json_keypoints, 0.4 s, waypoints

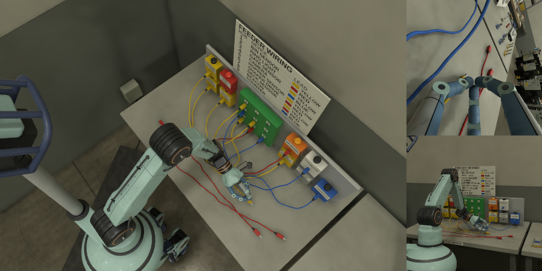R 386 -296 51, -15 -85 -50, -90 -10 43, 4, tips 0 -10 147, 8 5 146, -9 5 146. Base. Camera 96 -373 1343, 28 28 -92, 63 -78 -5
{"arm": {"points": [404.0, -193.6, 110.9, 396.6, -294.9, 45.8, 375.3, -297.2, 56.1], "thumb": [0.0, -10.0, 146.5], "index": [8.5, 4.7, 146.4], "middle": [-8.9, 4.6, 146.4]}, "base": [0.0, 0.0, 0.000]}

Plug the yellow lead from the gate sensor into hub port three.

{"arm": {"points": [405.6, -196.6, 81.5, 409.1, -296.7, 11.3, 366.2, -301.2, 31.8], "thumb": [0.0, -20.8, 146.5], "index": [18.0, 10.6, 146.3], "middle": [-17.4, 10.8, 146.4]}}
